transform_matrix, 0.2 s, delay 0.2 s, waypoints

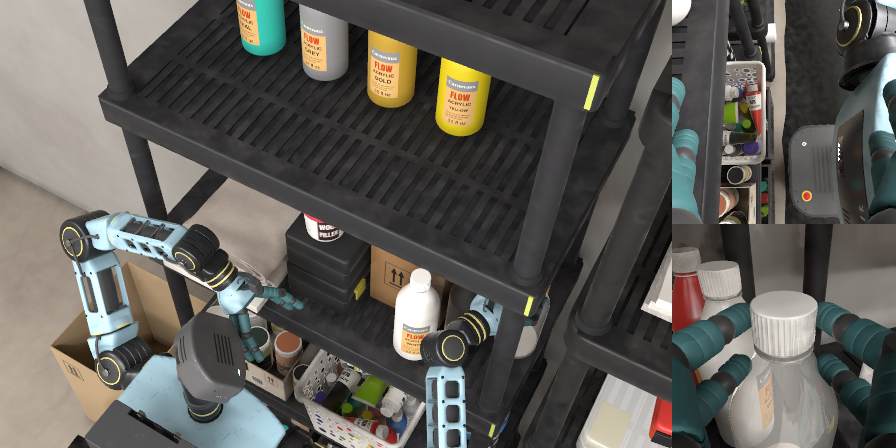R 502 -450 1223, 94 -35 -4, -35 -94 0, 31, tips 19 -24 131, 19 24 131, -19 29 131, -19 -30 131. L 218 -56 1141, 0 -71 -70, -100 3 -3, 112, tips 19 66 131, 19 -66 131, -19 -66 131, -19 66 131. Camera -454 -626 2593, 52 33 -79, 51 -86 -2
right matrix: 0.032 -0.347 0.937 0.502 -0.017 -0.938 -0.347 -0.450 0.999 -0.005 -0.036 1.223; gripper: 0.031; thumb: 0.019 -0.024 0.131; index: 0.019 0.024 0.131; middle: -0.019 0.029 0.131; ring: -0.019 -0.030 0.131
left matrix: -0.045 -0.999 0.000 0.218 -0.700 0.032 -0.714 -0.056 0.713 -0.032 -0.700 1.141; gripper: 0.112; thumb: 0.019 0.066 0.131; index: 0.019 -0.066 0.131; middle: -0.019 -0.066 0.131; ring: -0.019 0.066 0.131

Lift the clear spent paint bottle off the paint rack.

right matrix: 0.029 -0.352 0.935 0.505 -0.021 -0.936 -0.352 -0.452 0.999 -0.009 -0.035 1.246; gripper: 0.016; thumb: 0.019 -0.011 0.128; index: 0.019 0.007 0.126; middle: -0.019 0.010 0.127; ring: -0.019 -0.014 0.128
left matrix: -0.046 -0.999 0.000 0.218 -0.700 0.032 -0.713 -0.057 0.713 -0.032 -0.701 1.141
